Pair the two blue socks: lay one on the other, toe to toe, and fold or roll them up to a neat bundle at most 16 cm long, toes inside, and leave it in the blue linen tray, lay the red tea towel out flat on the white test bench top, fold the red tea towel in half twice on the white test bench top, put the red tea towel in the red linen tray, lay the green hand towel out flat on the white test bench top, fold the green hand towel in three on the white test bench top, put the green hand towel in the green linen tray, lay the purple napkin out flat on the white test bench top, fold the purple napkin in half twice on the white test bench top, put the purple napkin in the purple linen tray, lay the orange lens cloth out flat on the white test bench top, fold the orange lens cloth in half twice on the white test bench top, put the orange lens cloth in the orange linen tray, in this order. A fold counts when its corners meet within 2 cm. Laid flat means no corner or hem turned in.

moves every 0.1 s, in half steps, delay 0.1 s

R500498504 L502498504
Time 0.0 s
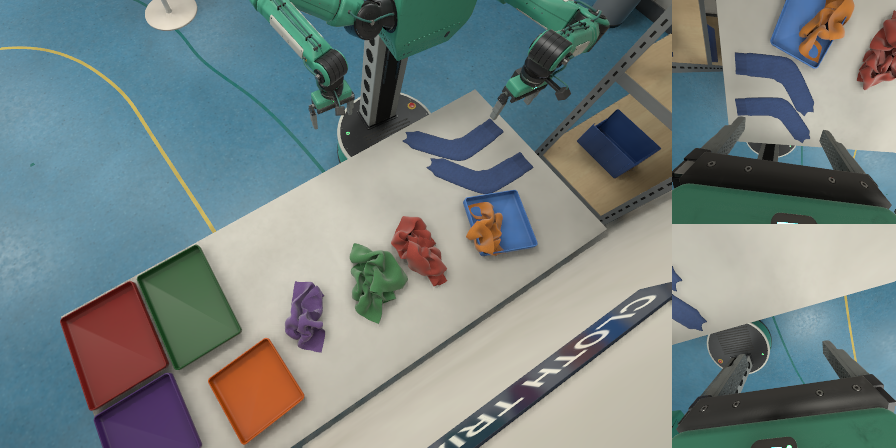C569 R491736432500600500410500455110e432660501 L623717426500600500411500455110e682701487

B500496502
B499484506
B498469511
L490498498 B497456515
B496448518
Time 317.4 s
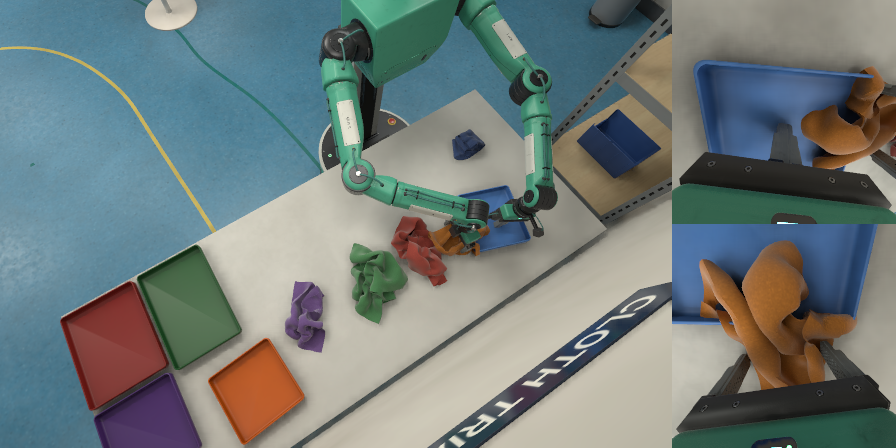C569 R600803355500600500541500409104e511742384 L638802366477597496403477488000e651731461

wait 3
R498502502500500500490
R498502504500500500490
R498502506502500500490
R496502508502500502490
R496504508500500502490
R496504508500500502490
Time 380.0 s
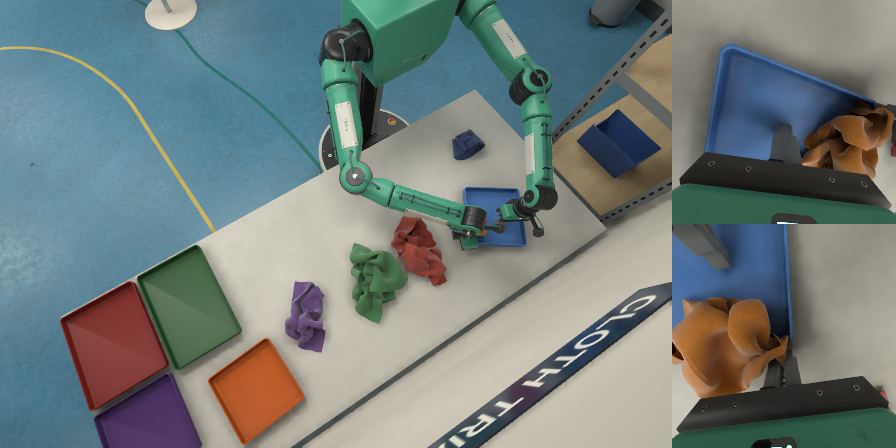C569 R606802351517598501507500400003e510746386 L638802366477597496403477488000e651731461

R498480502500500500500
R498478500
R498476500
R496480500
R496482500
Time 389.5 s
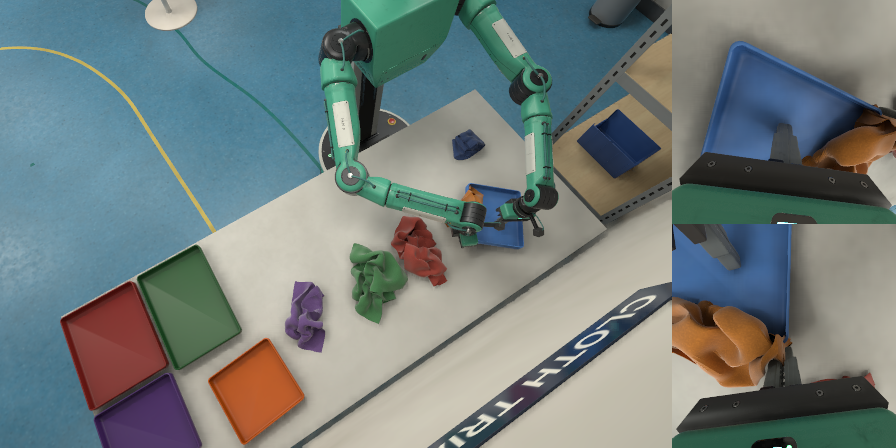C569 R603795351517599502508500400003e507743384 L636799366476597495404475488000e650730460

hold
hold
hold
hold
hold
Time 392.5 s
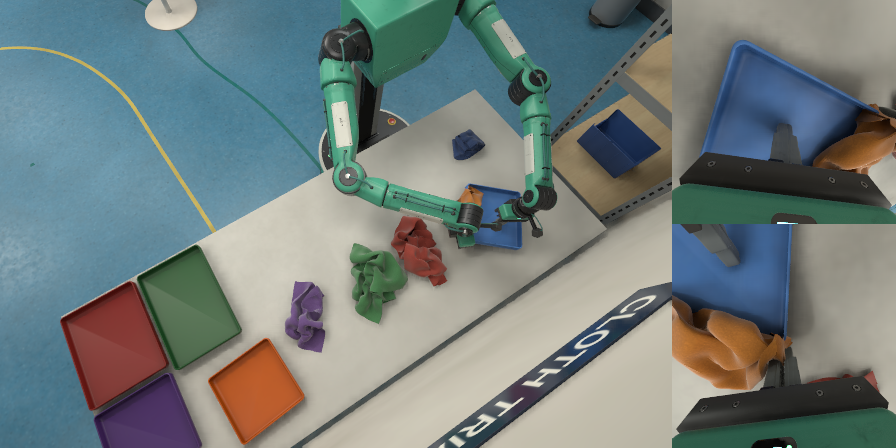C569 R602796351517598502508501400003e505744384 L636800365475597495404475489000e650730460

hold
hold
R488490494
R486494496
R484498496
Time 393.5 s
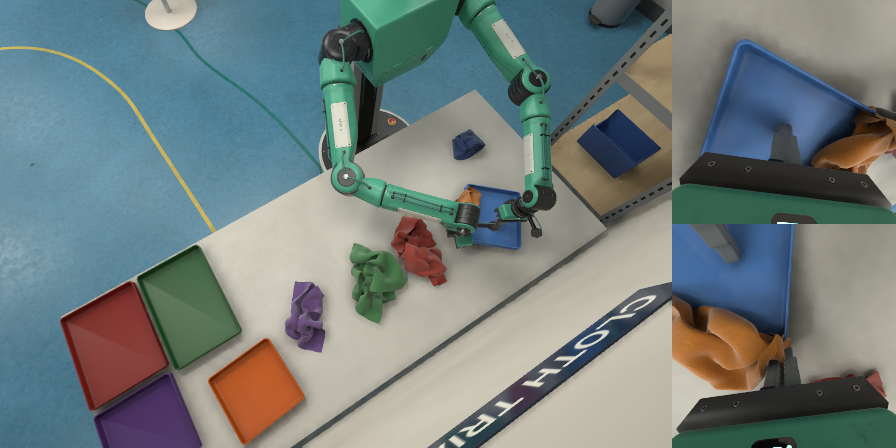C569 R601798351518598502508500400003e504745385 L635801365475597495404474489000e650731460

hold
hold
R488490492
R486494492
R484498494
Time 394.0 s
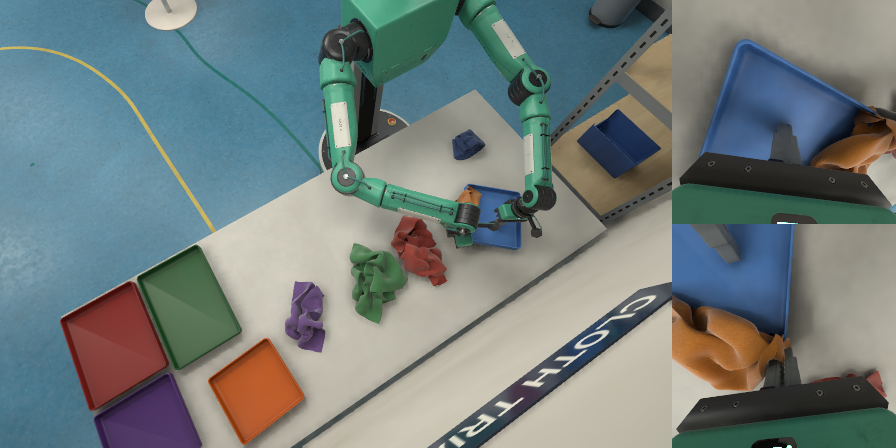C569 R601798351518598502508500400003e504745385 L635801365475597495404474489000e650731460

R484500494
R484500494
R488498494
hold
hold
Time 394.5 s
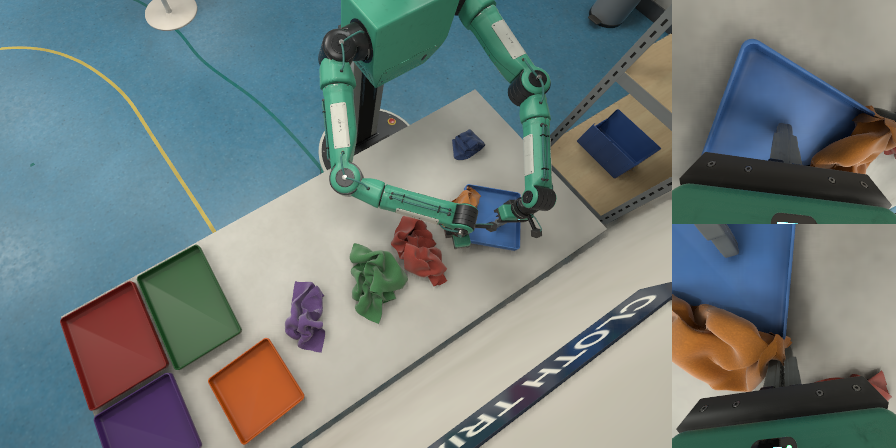C569 R600800351518598502508500400003e503746385 L636801365475597495404474489000e650731460

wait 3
R484494496
R480496498
R478498500
R482498502
hold
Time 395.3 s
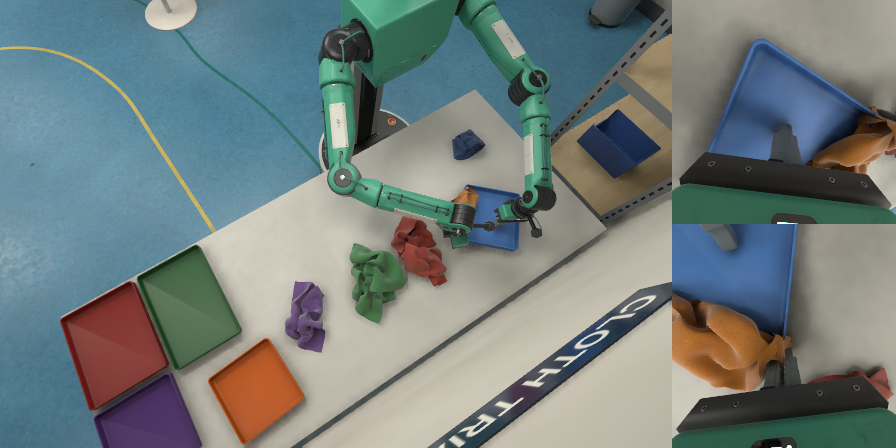C569 R598800352518598501508500400003e500747385 L636801366475597495404475489000e650731460

hold
hold
hold
hold
R490494496
R486498496
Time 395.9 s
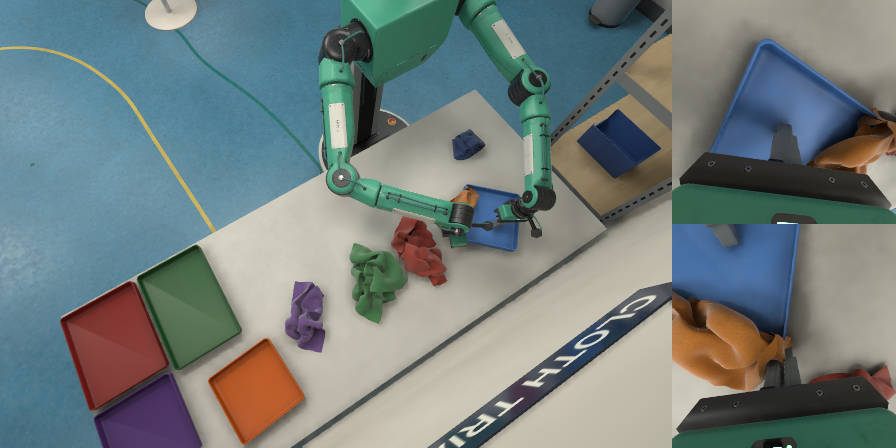C569 R597800352518598501508500400003e500747385 L636802366475597495404475489000e650731460

R482500496
R478502496
R478502496
R482502498
hold
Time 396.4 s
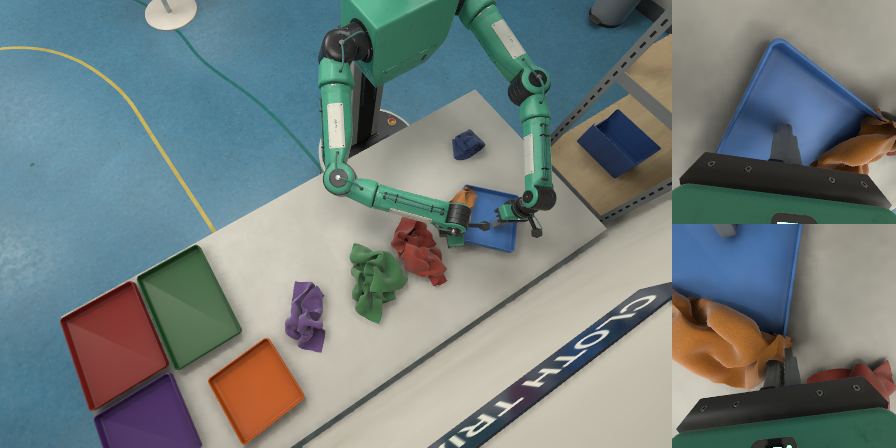C569 R595801352518598501508500400003e498747385 L636802366475597495404475489000e650731460

hold
hold
hold
hold
R488496494
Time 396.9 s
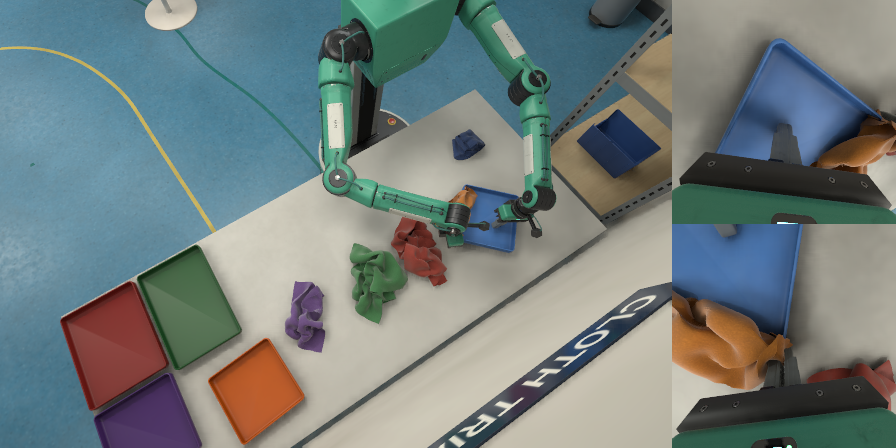C569 R595801353518598501508500400003e498748385 L636802366475597495404475489000e650731460

R486490492
R484486492
R484484492
R484486492
hold
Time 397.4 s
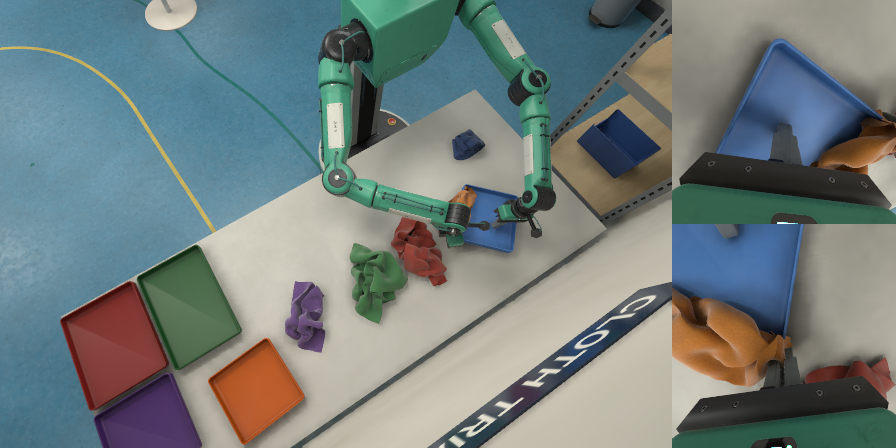C569 R594799352518598502508500400003e497747385 L636801365475597495404475489000e650731460

hold
hold
hold
hold
hold
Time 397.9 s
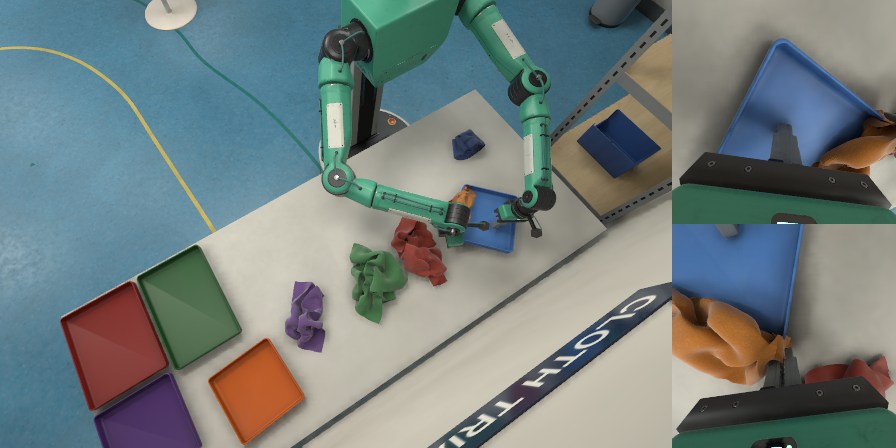C569 R594799352518598502508500400003e497747385 L636801365475597495404475489000e650731460

hold
R486494496
R484498498e490494496
R482500500
R482498502
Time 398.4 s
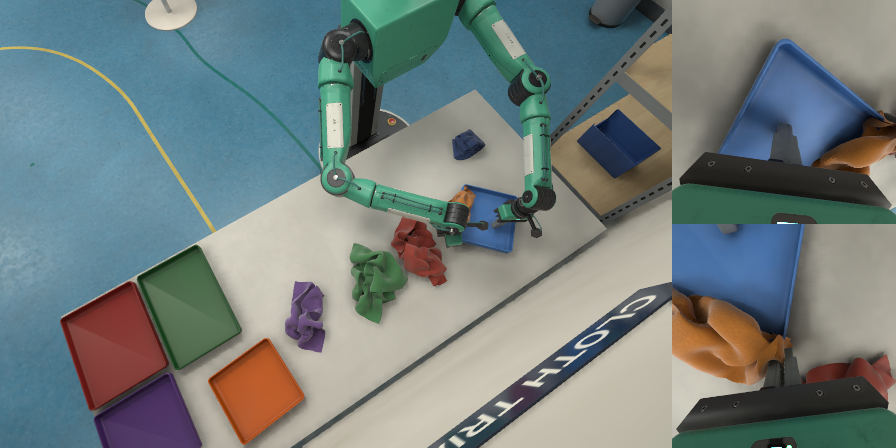C569 R593800353518598501508500400003e496746384 L636801366475597495404475489000e650732460

R484498500
hold
hold
hold
hold
hold
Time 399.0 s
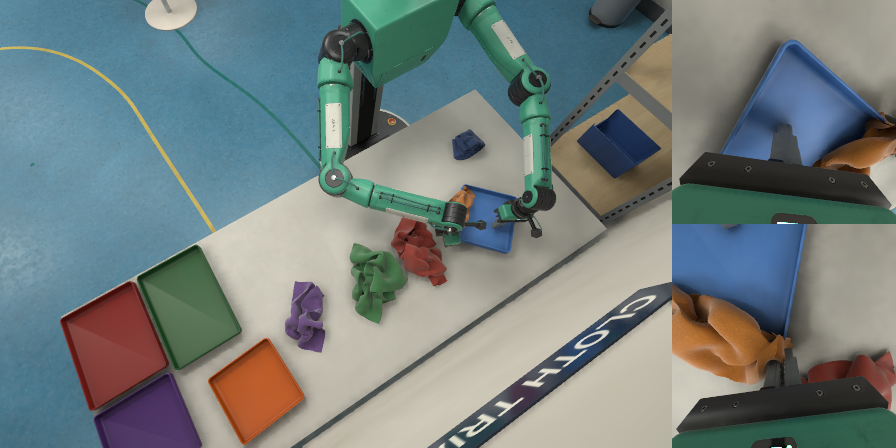C569 R592800353518598501508500400003e495747384 L636802366475597495404475489000e650732460

R490492496
R490488496
R488484496
R486482496
R486482494
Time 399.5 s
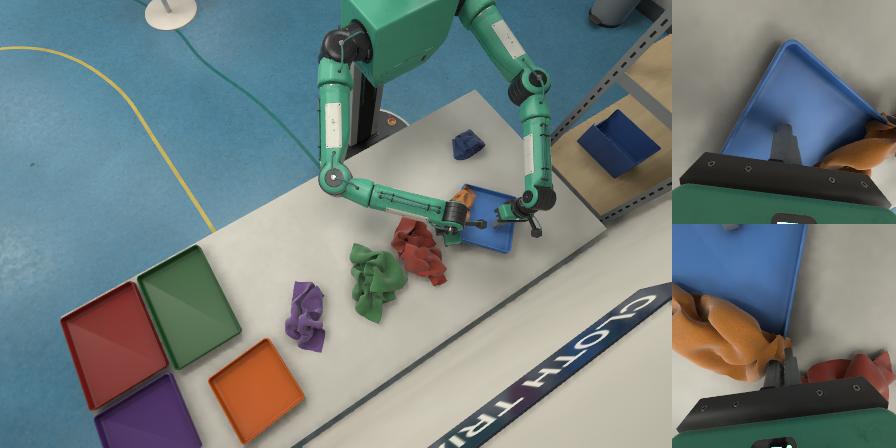C569 R592799353518598502508500400003e494746384 L636801366475597495404475489000e650731460

R488484494
hold
R488490494
hold
hold
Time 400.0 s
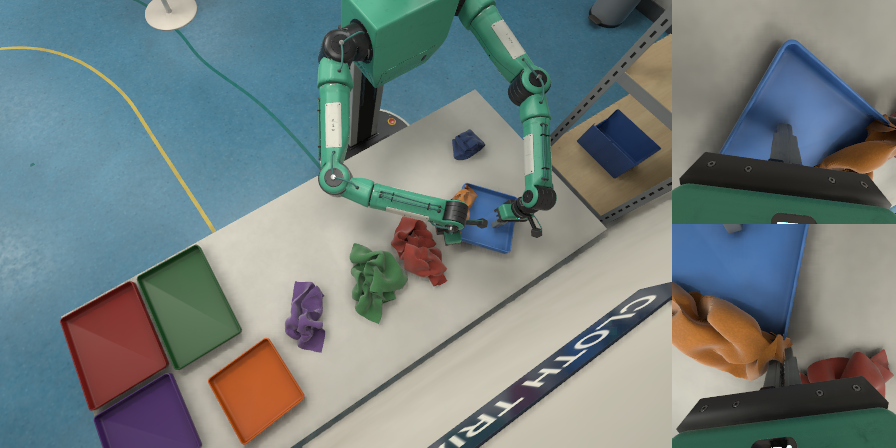C569 R592797354518598502508500400003e494746384 L636801366475597495404475489000e650731460

hold
hold
hold
R490488492
R490484492
R492480494
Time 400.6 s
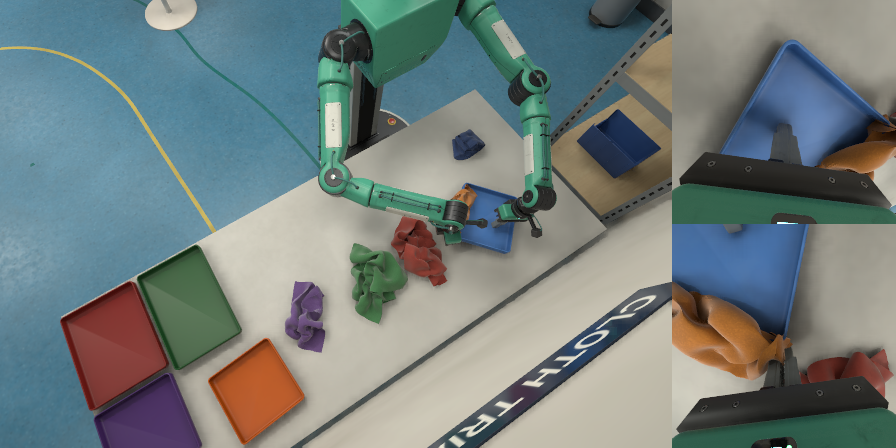C569 R592797353518598502508500400003e494745384 L636801366475597495404475489000e650731460

R492480494
R492482494
hold
hold
hold
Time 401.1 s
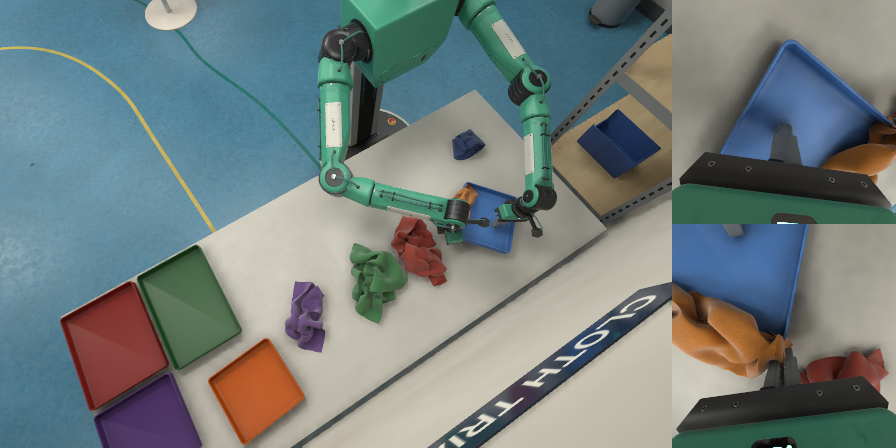C569 R592795353517598502508500400003e495745384 L636800366475597495404475489000e650731460

hold
hold
hold
R492484494
R494480494
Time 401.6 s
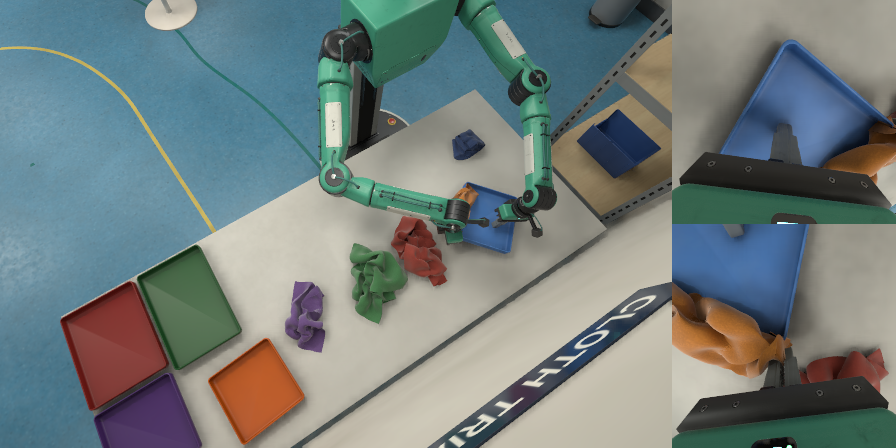C569 R592795353517598502508500400003e495745384 L636800366475597495404475489000e650731460

R496478494
R494478494
R494480494
hold
hold
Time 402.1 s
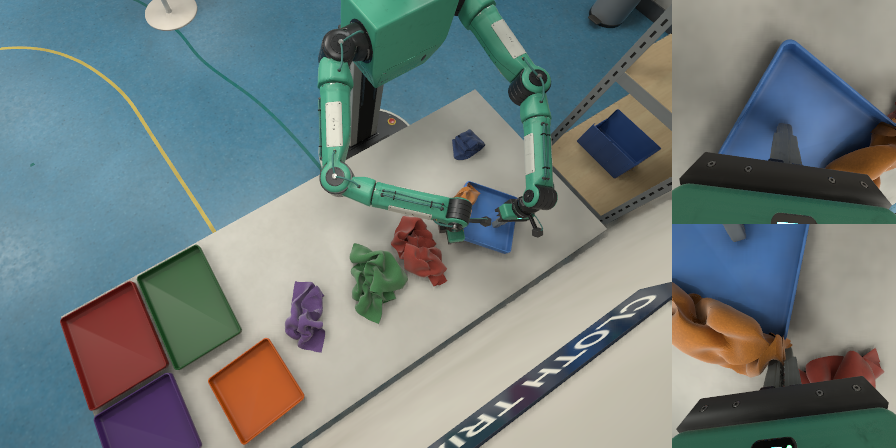C569 R593793353517599502508500400003e496744383 L636800366475597495404475489000e650731460

hold
hold
hold
hold
R494484496
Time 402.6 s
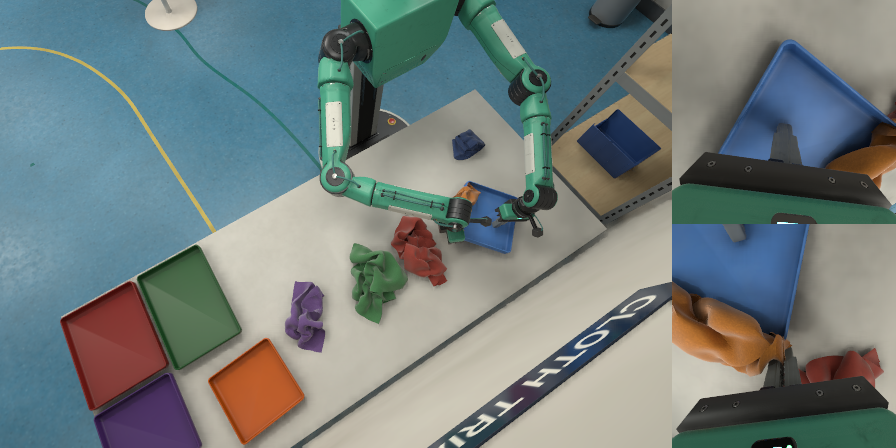C569 R593793353517599502508500400003e496744383 L636800366475597495404475489000e650731460

R496480496
R498476496
R498476496
hold
R496484496
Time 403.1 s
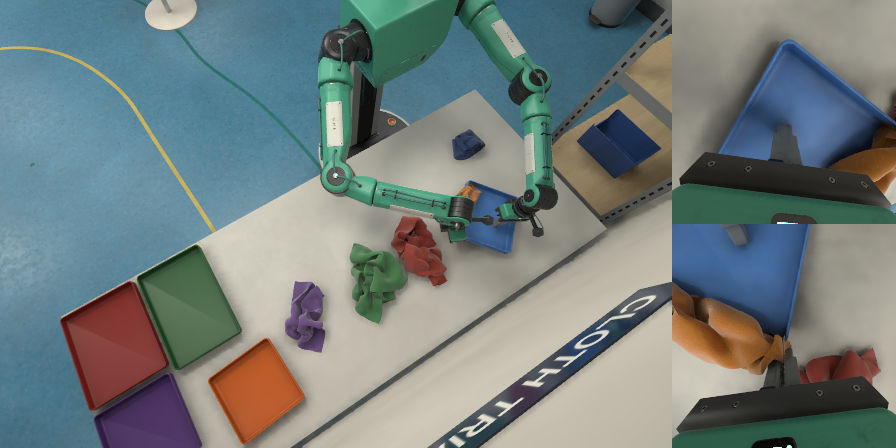C569 R594791354517599502508500400003e497743383 L636799365475597495404475489000e650730460

hold
hold
hold
hold
hold
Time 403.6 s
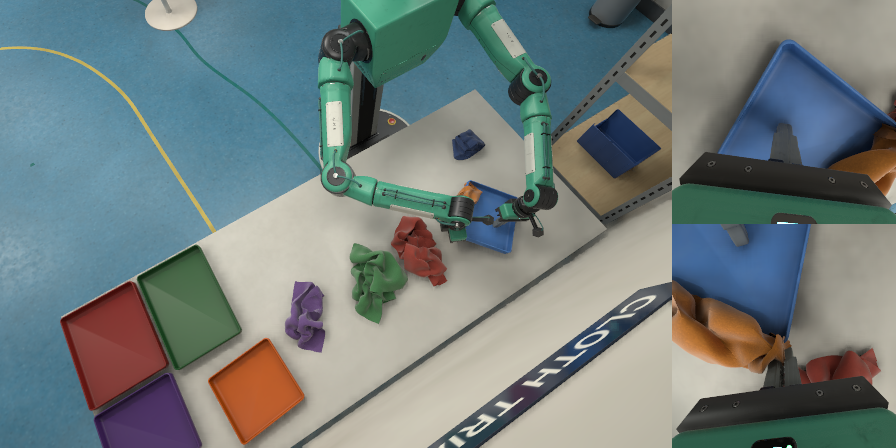C569 R594791354517599502508500400003e497743383 L636799365475597495404475489000e650730460

R498482494
R500478496
R502474496
R504476496
R502478496
hold
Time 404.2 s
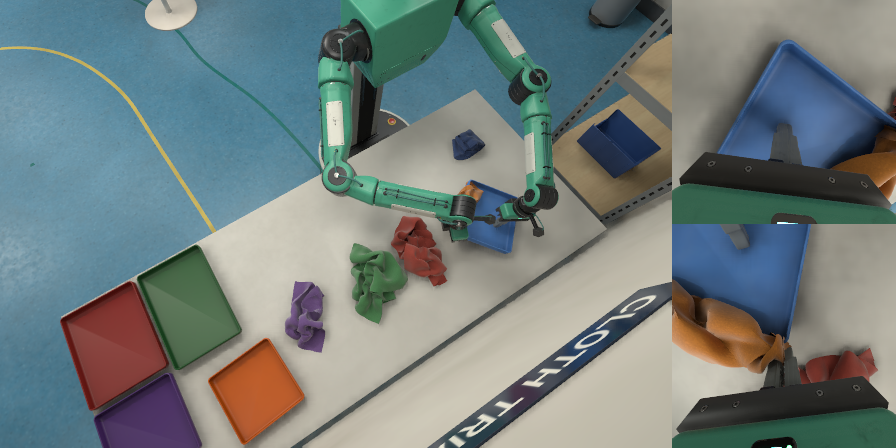C569 R595789354516599502507501400003e498742383 L636799365475597495404475489000e650730460

hold
hold
hold
hold
R504482496
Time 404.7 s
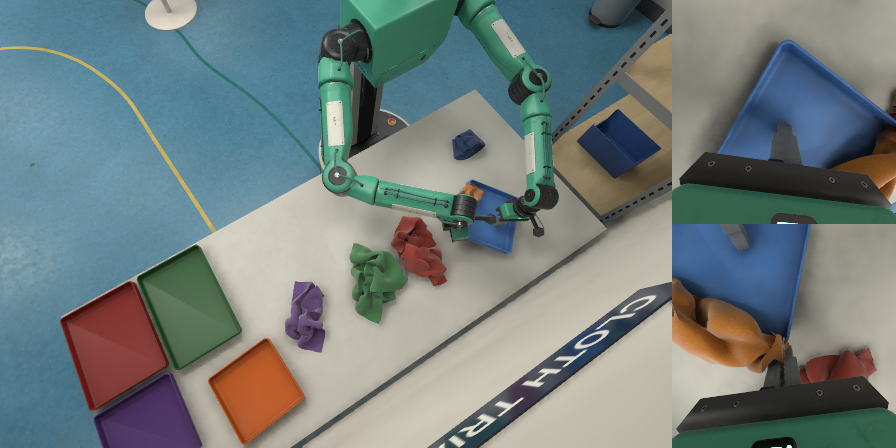C569 R595789354516599502507500400003e498742383 L636798365475597495404475489000e650730460

R506476498
R508474498
R510476498
R508478498
hold
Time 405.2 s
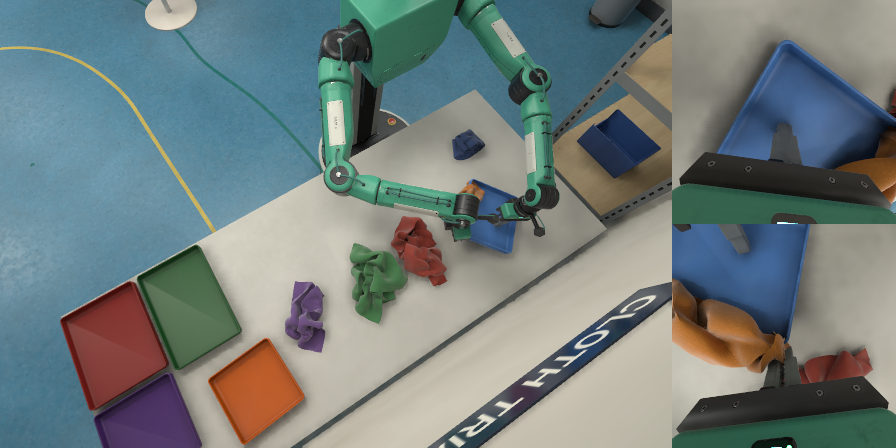C569 R596787354516599501507500400003e500741383 L636798365475597495404475488000e650730460

R504486500
hold
hold
hold
hold
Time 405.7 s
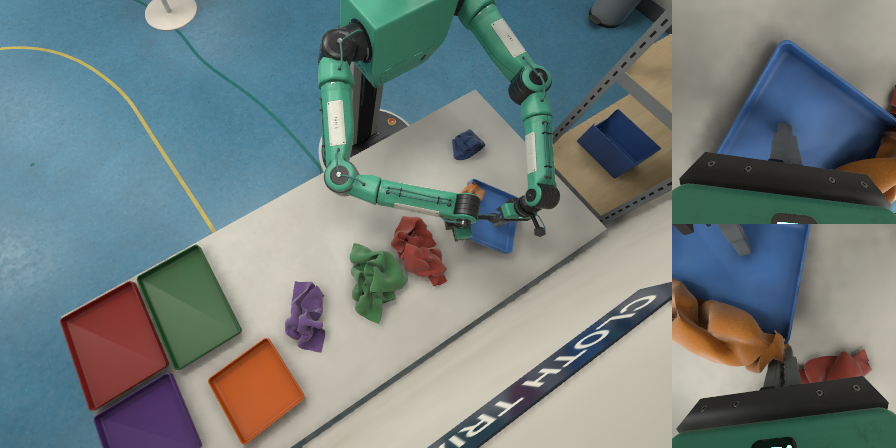C569 R596786354516599501507500400003e500741383 L636798365475597495404474488000e650730460

R502486502
R502484504
R502482504
R502480504
hold
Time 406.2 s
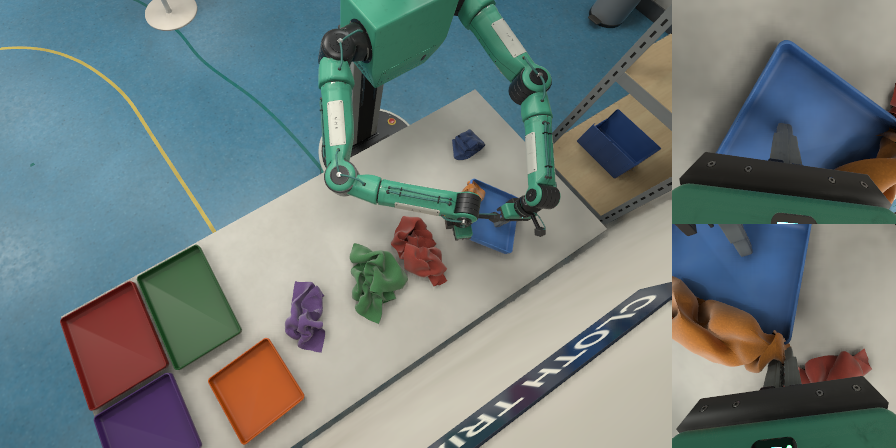C569 R596786354516599501507500400003e500741383 L636798365475597495404474488000e650730460

hold
hold
hold
hold
hold
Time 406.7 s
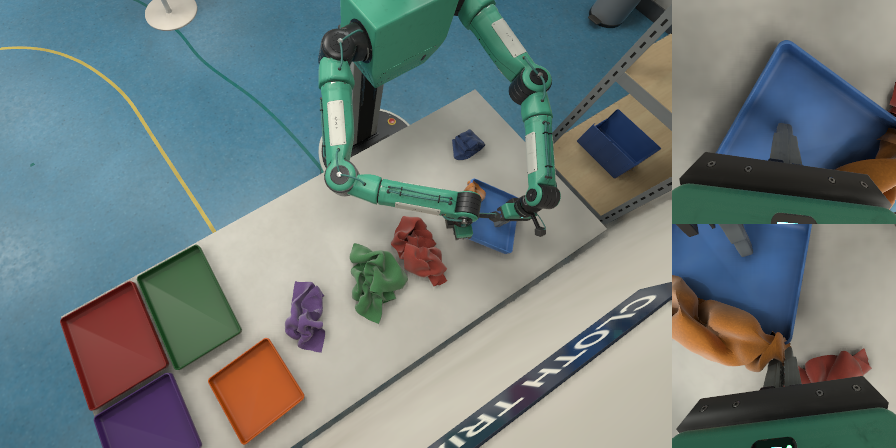C569 R596785354515599501507500400003e500740383 L636798365475597495404474488000e650730460

R506482498
R510480496
R512478496
R514480496
hold
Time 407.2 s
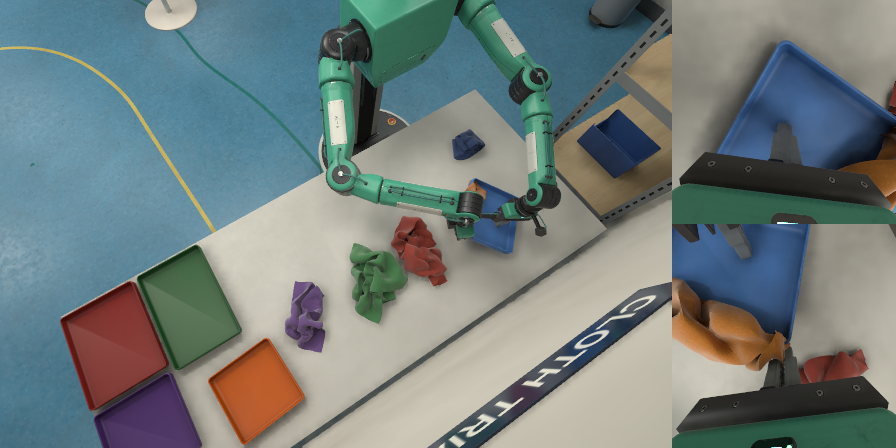C569 R597784353515599501507500400003e501740382 L637797365475597495404474488000e650730460

hold
R506476502
hold
hold
hold
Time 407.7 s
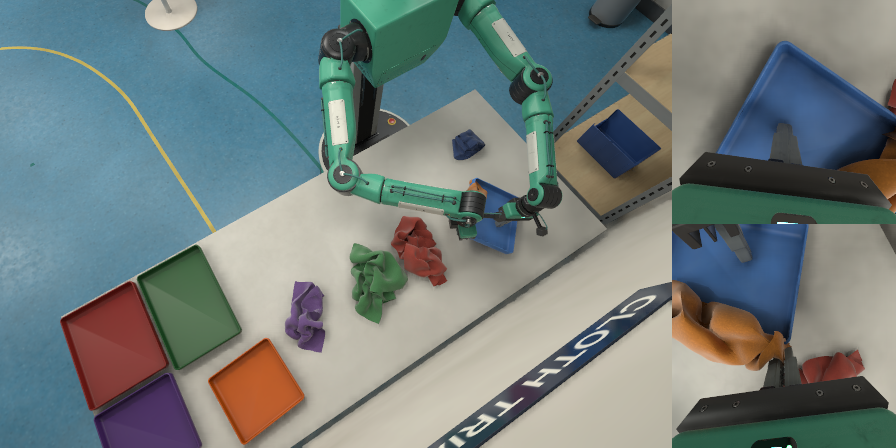C569 R598782353515599501507500400003e502739382 L637797365474597495404474488000e651729460

hold
hold
R500484498
R496484496
R492482494
R488482490
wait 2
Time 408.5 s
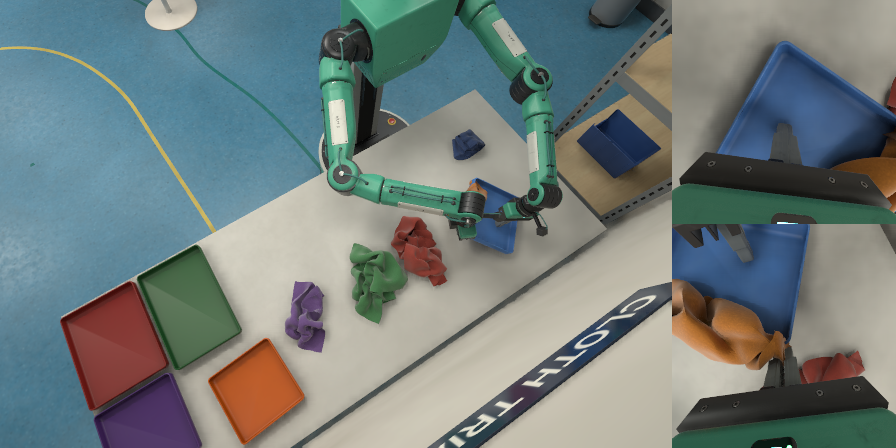C569 R598782353516599502508500400003e502739382 L637797365474596494404473488000e651729460

hold
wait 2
R496482494
R500482498
R504482500
R508484502
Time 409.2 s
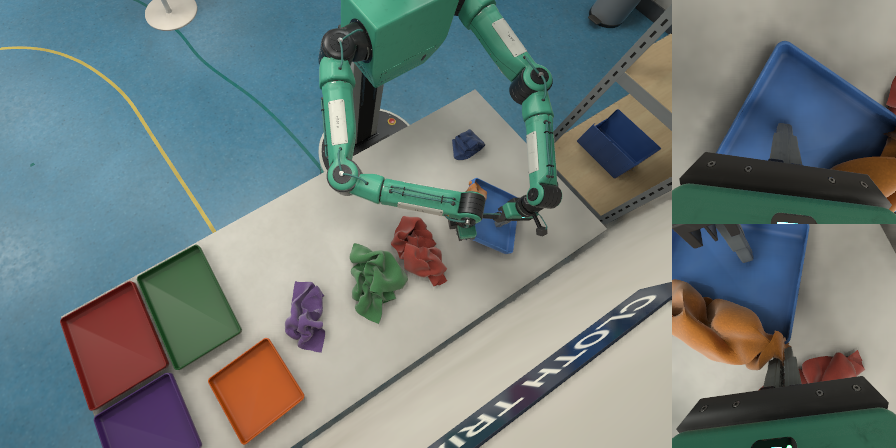C569 R598782353516599501507500400003e502739382 L637797365474596494404474488000e651729460

R508484504
hold
hold
R502486500
R498484498
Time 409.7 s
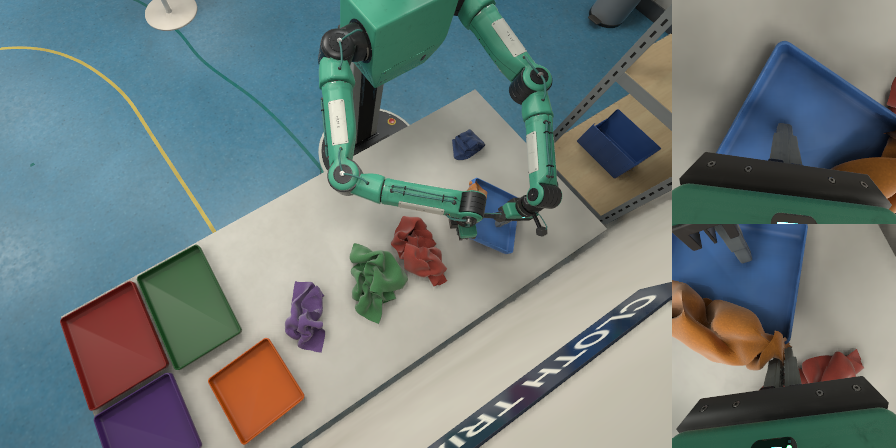C569 R598782353515599501507500400003e503739382 L637796365474596495404474488000e650729460

R496484496
R492482494
Re490494498
hold
R494482494
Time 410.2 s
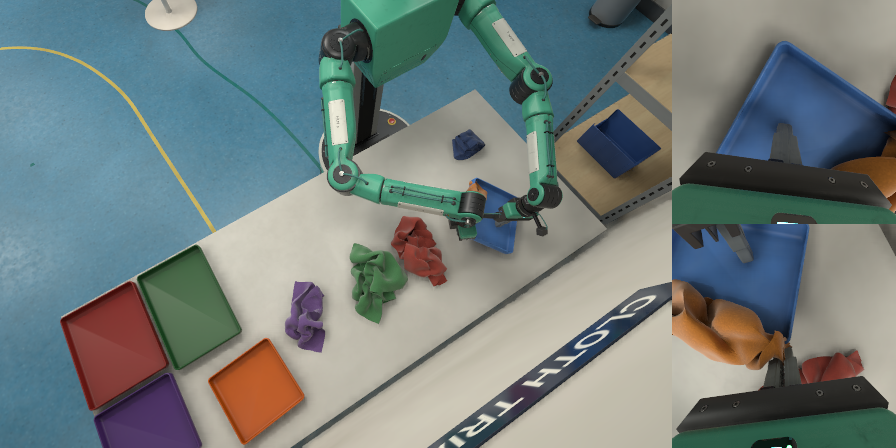C569 R598782353516599501508500400003e502739382 L637796365474596494404473488000e651729460

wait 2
R498482496
R502482500
R506480502
R508480504
R508482504
hold
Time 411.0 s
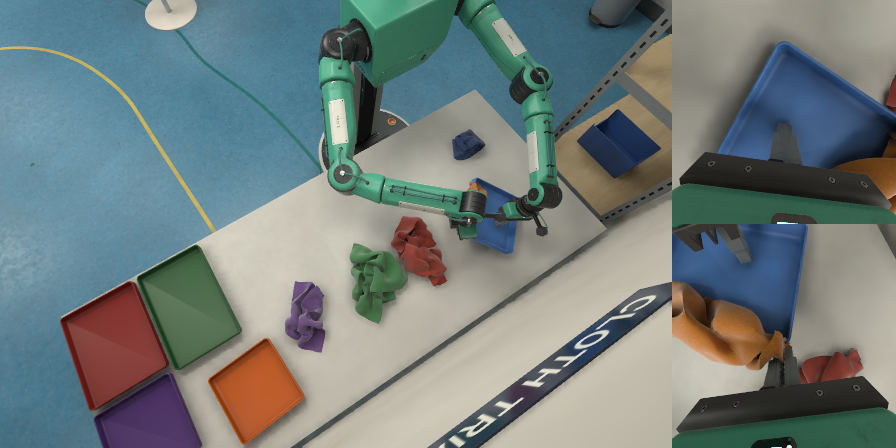C569 R598781353515599501506500400003e503738382 L637796365474596494404474489000e651729460

hold
hold
R504492504
R504498504 L504552512
R502508504 L504550512
R500516504 L504546512
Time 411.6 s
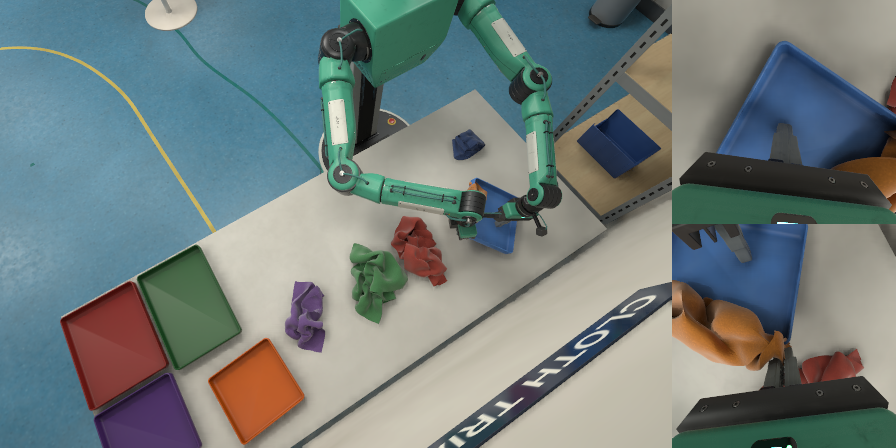C569 R598783353515599500507499400003e502739382 L637797365474597495404474488000e650729460

R498520504e488514502 L504544512
R496520504e490512502
R496524504e494512504
R498526504e496514504
R498528504e498514504
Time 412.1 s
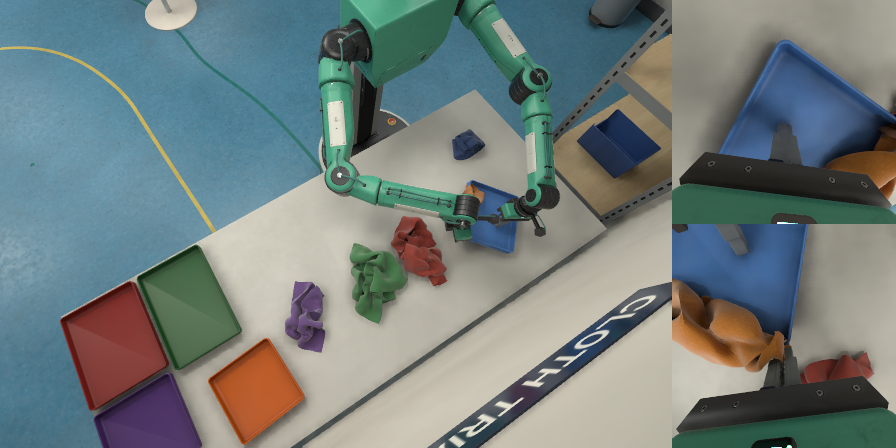C569 R597790353517599501507500400003e500743383 L637799366476597495404476488000e650730460

R500530504e500516504
R500528504e502514506
R498530504e502516506
R498524504e502512504
R498520506e504510502
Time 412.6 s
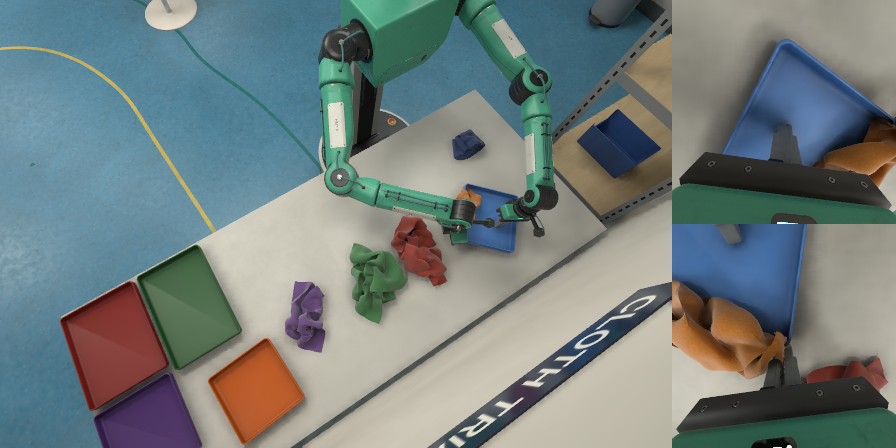C569 R596797353517598501507500400003e499746384 L638801366477597495404477488000e651731461

Re504506502
hold
hold
hold
hold
